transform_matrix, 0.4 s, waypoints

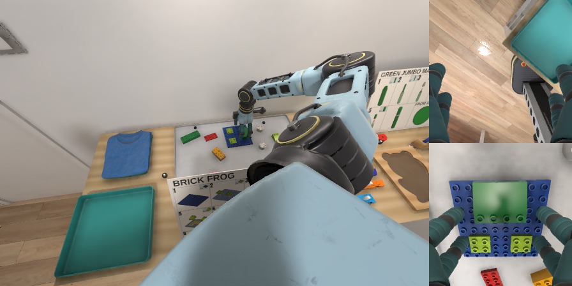R 348 -527 54, 0 -1 -100, -79 61 0, 75, tips 19 -46 131, 19 46 131, -19 45 131, -19 -45 131. L 456 341 370, 0 0 -100, 0 -100 0, 112, tips 19 66 131, 19 -66 131, -19 -66 131, -19 66 131. Base. Head -48 55. Camera 101 -54 677, 38 -43 -82, -74 -67 0
right matrix: -0.611 -0.791 -0.003 0.348 -0.791 0.611 -0.005 -0.527 0.006 -0.001 -1.000 0.054; gripper: 0.075; thumb: 0.019 -0.046 0.131; index: 0.019 0.046 0.131; middle: -0.019 0.045 0.131; ring: -0.019 -0.045 0.131
left matrix: 1.000 0.000 -0.002 0.456 0.000 -1.000 0.000 0.341 -0.002 0.000 -1.000 0.370; gripper: 0.112; thumb: 0.019 0.066 0.131; index: 0.019 -0.066 0.131; middle: -0.019 -0.066 0.131; ring: -0.019 0.066 0.131
base: 0.000 0.000 0.000
head: -0.837 0.959

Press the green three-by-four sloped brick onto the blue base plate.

right matrix: -0.611 -0.792 -0.004 0.345 -0.792 0.611 -0.004 -0.530 0.006 0.000 -1.000 0.054; index: 0.019 0.046 0.132
